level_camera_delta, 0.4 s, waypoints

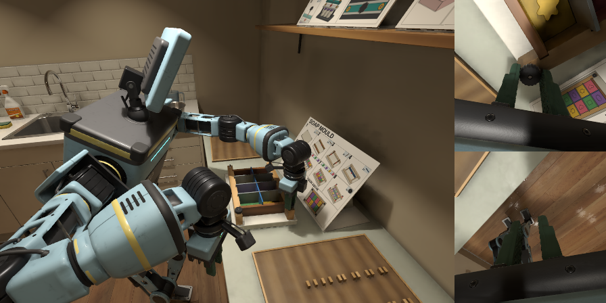R -51 474 328, 0 100 0, -38 0 -92, 22. L 201 583 635, 0 100 0, 64 0 77, 27. Base. Camera 674, -2 49 87, 100 4 0

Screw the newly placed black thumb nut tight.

R500500500500500500500 L499502499500463500514 B500500500
